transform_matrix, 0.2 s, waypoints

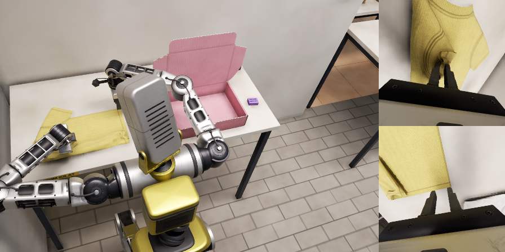R 513 33 61, 0 0 -100, 100 -6 0, 27. L 392 288 29, 48 -3 -87, 87 -6 49, 12. Base. Camera -536 227 1196, 56 -31 -77, -38 -92 9
right matrix: 0.059 0.998 -0.001 0.513 0.998 -0.059 0.000 0.033 0.000 -0.001 -1.000 0.061; gripper: 0.027
left matrix: 0.062 0.873 0.484 0.392 0.998 -0.056 -0.028 0.288 0.002 0.485 -0.874 0.029; gripper: 0.012
base: 0.000 0.000 0.000

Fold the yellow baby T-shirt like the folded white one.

right matrix: 0.060 0.998 -0.015 0.513 0.998 -0.060 0.002 0.033 0.001 -0.015 -1.000 0.061
left matrix: 0.062 0.882 0.467 0.393 0.998 -0.053 -0.032 0.288 -0.004 0.468 -0.884 0.028; gripper: 0.006
